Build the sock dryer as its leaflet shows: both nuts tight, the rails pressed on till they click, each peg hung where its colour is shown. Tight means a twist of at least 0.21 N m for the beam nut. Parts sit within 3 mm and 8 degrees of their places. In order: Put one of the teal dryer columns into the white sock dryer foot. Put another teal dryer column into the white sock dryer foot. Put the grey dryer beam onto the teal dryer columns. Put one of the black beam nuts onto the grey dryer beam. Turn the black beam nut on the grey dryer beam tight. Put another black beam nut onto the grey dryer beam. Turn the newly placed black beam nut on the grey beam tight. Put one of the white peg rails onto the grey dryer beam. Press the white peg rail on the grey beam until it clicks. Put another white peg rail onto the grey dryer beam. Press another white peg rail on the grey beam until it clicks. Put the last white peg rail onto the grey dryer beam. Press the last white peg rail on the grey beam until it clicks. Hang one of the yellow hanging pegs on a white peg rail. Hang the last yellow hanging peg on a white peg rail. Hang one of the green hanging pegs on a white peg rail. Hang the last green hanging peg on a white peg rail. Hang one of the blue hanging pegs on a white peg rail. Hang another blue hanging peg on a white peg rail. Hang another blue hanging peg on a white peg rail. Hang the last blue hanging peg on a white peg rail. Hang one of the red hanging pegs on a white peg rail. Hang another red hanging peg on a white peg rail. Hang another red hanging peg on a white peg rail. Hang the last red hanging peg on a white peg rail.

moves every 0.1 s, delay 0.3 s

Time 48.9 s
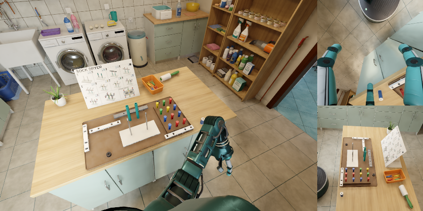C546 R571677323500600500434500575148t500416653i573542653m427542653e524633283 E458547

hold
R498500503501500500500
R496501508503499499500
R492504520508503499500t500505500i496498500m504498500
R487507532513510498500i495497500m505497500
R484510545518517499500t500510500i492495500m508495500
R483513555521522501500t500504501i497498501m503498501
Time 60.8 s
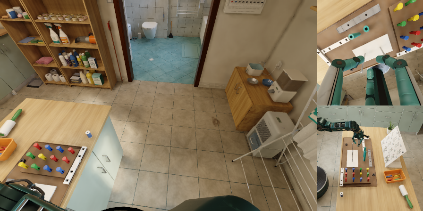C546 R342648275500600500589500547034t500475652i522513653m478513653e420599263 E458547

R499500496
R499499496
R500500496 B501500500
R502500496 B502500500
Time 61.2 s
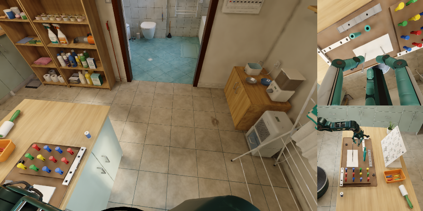C546 R342648273500600500588500547034t500475652i522513653m478513653e420599262 E458547

R502500497 B504500501
R503500497 B505500501
R503501496 B505500500
R504501496500499500500 B506500500
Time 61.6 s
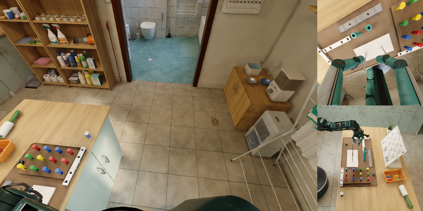C546 R342648271500600500588500548034t500475652i522513653m478513653e420601262 E458547

R505500494 B507500500
R506499493 B508500500
R506500493 B509500500
R506500493 B510500500
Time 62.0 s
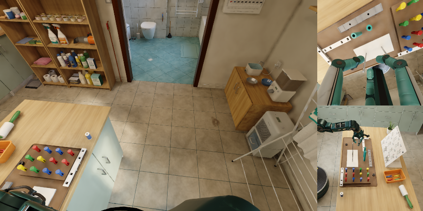C546 R343648270500600500588500548034t500475652i522513653m478513653e421603260 E458547

R507501492 B511500499
R508500491 B512500499
R508500491 B513500500
R508500490 B513500500
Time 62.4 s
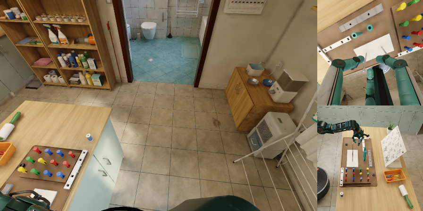C546 R346648266500600500588500548034t500475652i522513653m478513653e423607258 E458547

R509501489 B513500500
R510500489 B514500499
R510500488 B515500500
R510500488 B516500500
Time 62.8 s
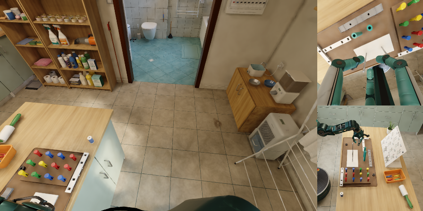C546 R349648262500600500588500548034t500475652i522513653m478513653e425612256 E458547

R511501488 B516500500
R510500488 B517500499
R511500488 B517500499
R512499487 B517500499
